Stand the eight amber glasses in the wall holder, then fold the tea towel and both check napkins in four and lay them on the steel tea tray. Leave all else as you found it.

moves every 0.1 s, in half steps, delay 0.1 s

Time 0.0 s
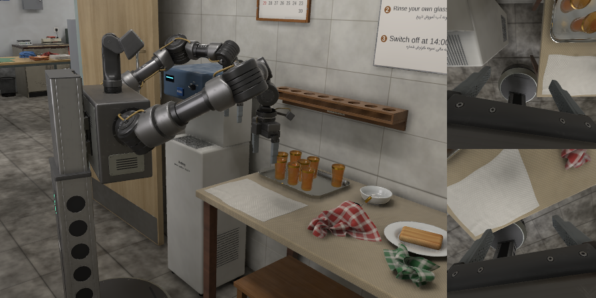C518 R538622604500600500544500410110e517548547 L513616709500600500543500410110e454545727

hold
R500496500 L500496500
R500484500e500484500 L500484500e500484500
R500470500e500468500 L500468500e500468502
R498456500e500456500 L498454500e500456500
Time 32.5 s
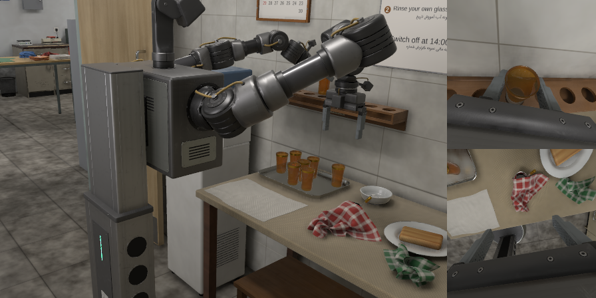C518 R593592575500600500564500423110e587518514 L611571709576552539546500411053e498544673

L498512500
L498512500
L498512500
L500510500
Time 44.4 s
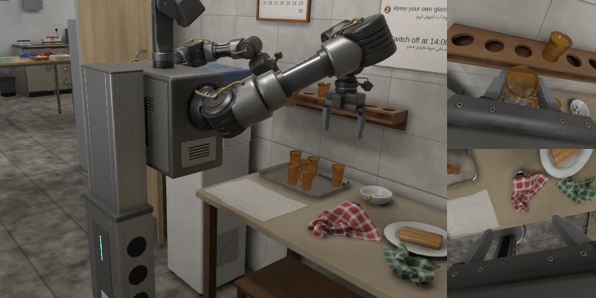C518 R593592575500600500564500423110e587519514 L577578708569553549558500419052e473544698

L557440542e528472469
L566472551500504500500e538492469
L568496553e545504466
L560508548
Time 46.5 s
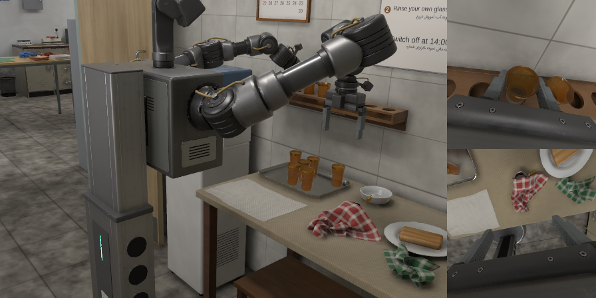C518 R593592575500600500564500423110e587518514 L599576724571553547555500417052e488546686

L500510500
L500510500
L498512500
L498510500
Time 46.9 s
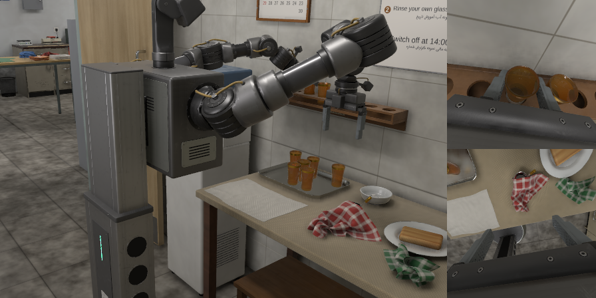C518 R593592575500600500564500423110e587518514 L599578725571553547555500417052e488547686

L500506500
L500504500
L500504498
L500504500
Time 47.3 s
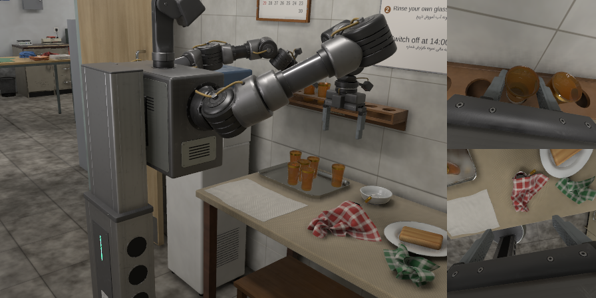C518 R593592575500600500564500423110e587518514 L599580725571553547555500417052e488548687

L500506500
L500508500
L500500500
hold
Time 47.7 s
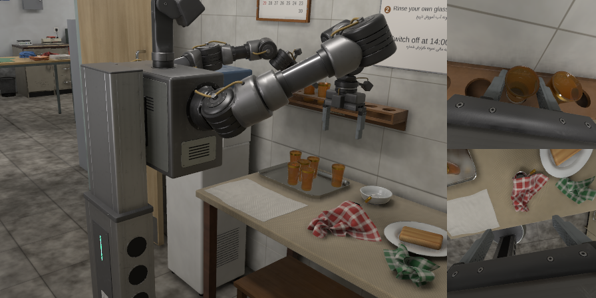C518 R593592575500600500564500423110e587518514 L599580724571553547555500417052e488548687

hold
hold
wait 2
L500500500500500500512
hold
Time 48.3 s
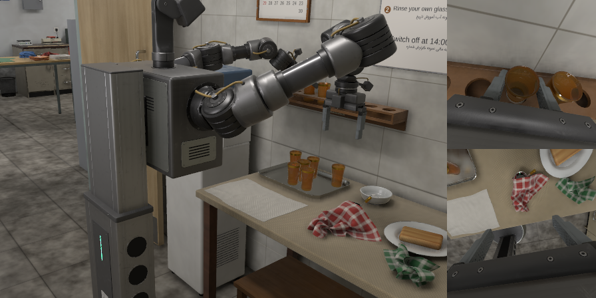C518 R593592575500600500564500423110e587518514 L599580724571553547555500417052e488548687

hold
hold
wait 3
L491496495
L481494487
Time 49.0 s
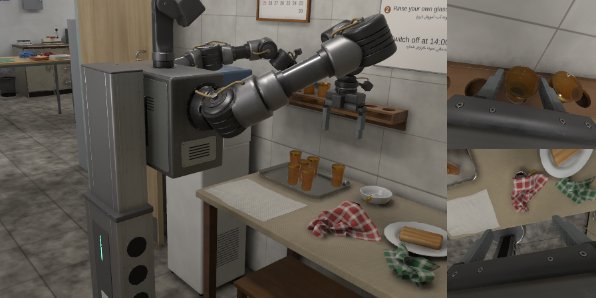C518 R593592575500600500564500423110e587518514 L599580724571553547555500417064e487548688

L468488480
L457486472
L448492465500498500500
L441508458500496500505
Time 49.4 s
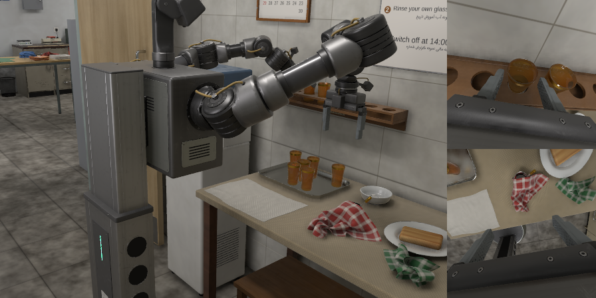C518 R593592575500600500564500423110e587518514 L591578720571553547555500417064e479547694

L447540457500494500500e470514526
L455570460498492500504e483530520
L463590461498492502500e492544513
L466596465498490502500e501552508
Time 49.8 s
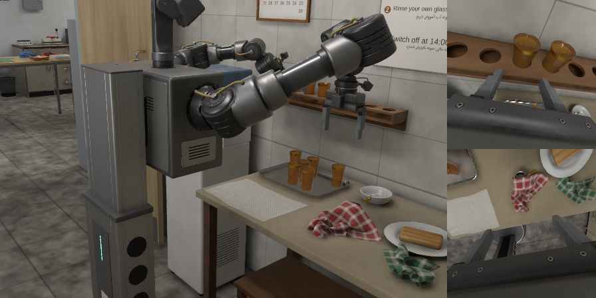C518 R593592575500600500564500423110e587518514 L582585712569552550559500419069e475550698

L474596470500492500500e501552504
L479598475500494500500e505554505
L486600484e500556502
L495602489e498556498
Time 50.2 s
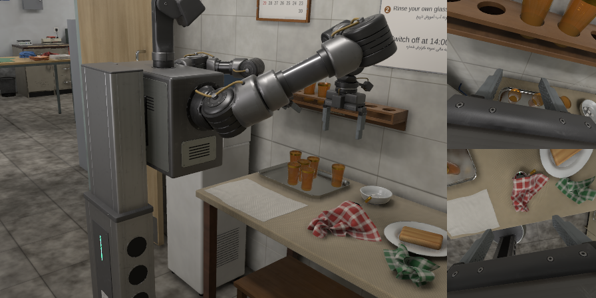C518 R593592575500600500564500423110e587519514 L576608705566553554563500423068e475564700

L501604494500500500505e500554498
L504600497e503550494
L504596497e505546491
L504586499500500500497
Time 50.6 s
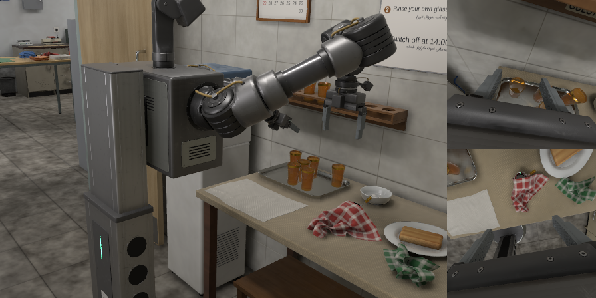C518 R593592575500600500564500423110e587518514 L576629704565553554564500423073e476575698

L504572501
L504558501
L502542500
L500530498
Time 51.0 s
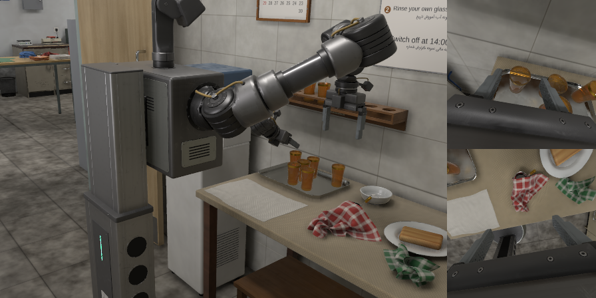C518 R593592575500600500564500423110e587518514 L577643704565553554564500423070e477581696

L500514500
hold
L500500500
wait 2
L505506505
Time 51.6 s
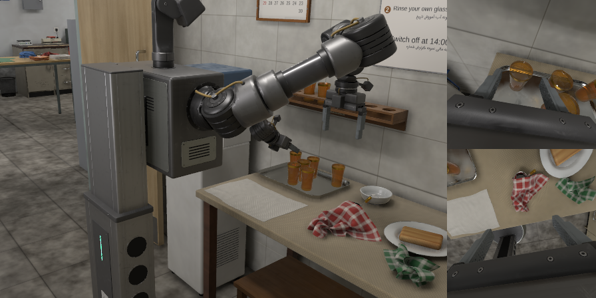C518 R593592575500600500564500423110e587518514 L577646704565553554564500423070e477583696

L513514510e511500491
L520524517e518506484
L525530522e521512481
L527534522
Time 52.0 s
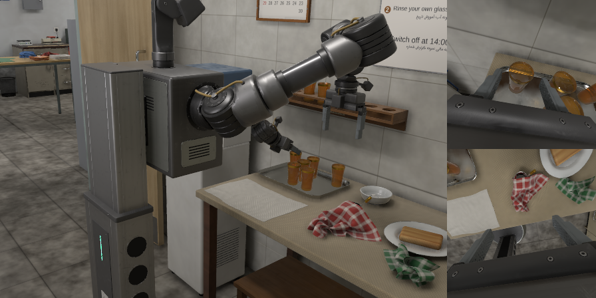C518 R593592575500600500564500423110e587518514 L580650707565553554564500423070e480584693

L527532522
L522526519
L515518512
L505510507
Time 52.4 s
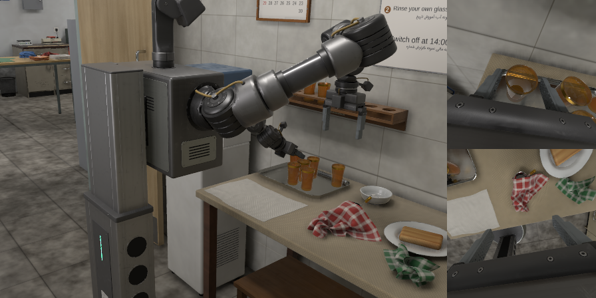C518 R593592575500600500564500423110e587518514 L585656711565553554564500423070e484588688

hold
hold
hold
L500498500500500500497
hold
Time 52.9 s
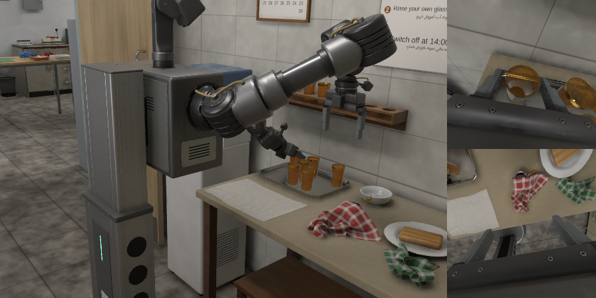C518 R593592575500600500564500423110e587518514 L586657711565553554564500423070e484588688

hold
L500500500500500500497
hold
L500500500500500500497
